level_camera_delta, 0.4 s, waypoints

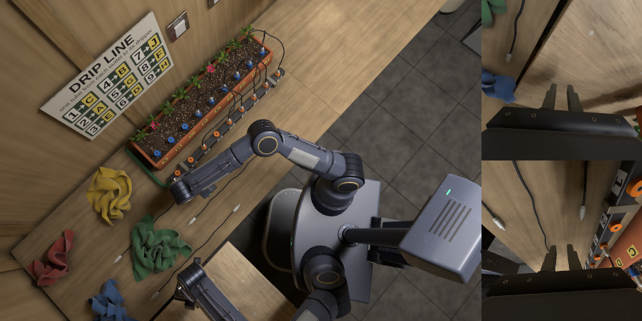R -108 1219 195, 35 87 35, -72 0 70, 21. L -159 1183 -249, -9 87 -49, 98 0 -18, 21. Base. Camera 1307, 0 98 21, 100 0 0

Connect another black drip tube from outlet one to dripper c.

R440539510500499500500 L500500500 B500500500
